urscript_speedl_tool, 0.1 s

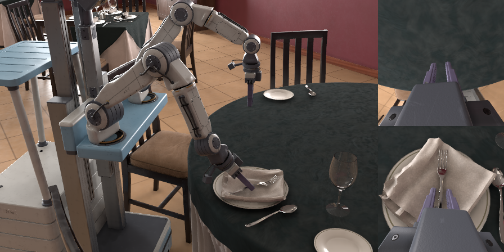R 173 807 1194, 57 79 24, 38 0 -92, 23. L 230 676 1604, 0 100 0, -25 0 -97, 20. Camera 839, -2 44 90, 100 4 0

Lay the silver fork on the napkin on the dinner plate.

speedl(in_tool([0.000, 0.000, 0.000, 0.00, 0.00, 0.00]), a=5) # right
rq_move(177) # right
speedl(in_tool([0.000, 0.000, 0.000, 0.00, 0.00, 0.00]), a=5) # left
rq_move(190) # left
